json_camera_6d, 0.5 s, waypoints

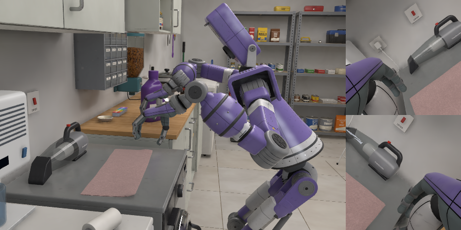R -107 6 1616, -20 96 20, -98 -18 -12, 26, tips 16 26 125, 21 67 126, 4 68 125, -12 68 121. L -78 74 1137, -27 93 24, 95 30 -9, 55, tips 15 -12 124, 21 -82 125, 4 -82 125, -13 -82 122. Camera 502, 2 -98 -21
{"right": {"position": [-0.107, 0.006, 1.616], "rotation": [0.077, 0.215, -0.973, -0.976, -0.184, -0.118], "gripper": 0.026, "thumb": [0.016, 0.026, 0.125], "index": [0.021, 0.067, 0.126], "middle": [0.004, 0.068, 0.125], "ring": [-0.012, 0.068, 0.121]}, "left": {"position": [-0.078, 0.074, 1.137], "rotation": [0.156, -0.200, 0.967, 0.949, 0.302, -0.091], "gripper": 0.055, "thumb": [0.015, -0.012, 0.124], "index": [0.021, -0.082, 0.125], "middle": [0.004, -0.082, 0.125], "ring": [-0.013, -0.082, 0.122]}}

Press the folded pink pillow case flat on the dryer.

{"right": {"position": [-0.038, -0.040, 1.626], "rotation": [0.121, 0.214, -0.969, -0.966, -0.201, -0.165], "gripper": 0.026, "thumb": [0.015, 0.026, 0.124], "index": [0.021, 0.067, 0.126], "middle": [0.004, 0.069, 0.125], "ring": [-0.013, 0.068, 0.122]}, "left": {"position": [-0.078, 0.074, 1.137], "rotation": [0.156, -0.200, 0.967, 0.949, 0.302, -0.091], "gripper": 0.055, "thumb": [0.015, -0.012, 0.124], "index": [0.021, -0.081, 0.125], "middle": [0.004, -0.082, 0.125], "ring": [-0.013, -0.082, 0.122]}}
